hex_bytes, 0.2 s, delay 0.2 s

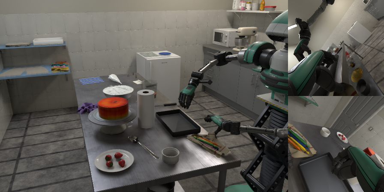R 265 606 1473, -13 98 -16, -62 -20 -76, 3, tips 15 38 124, 21 56 125, 4 56 125, -13 56 122, -28 58 109. L 412 721 1411, -38 76 52, 12 60 -79, 76, tips 15 -1 124, 21 -92 126, 4 -92 126, -12 -93 121, -28 -94 108. Base. Camera 1594, 0 34 94, 100 1 0

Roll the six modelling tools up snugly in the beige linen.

800800800800800800F868008008008008008008008008008008008008008008007B17F47D38477BB70036A800800800800800800800800800800800800800800800800800800
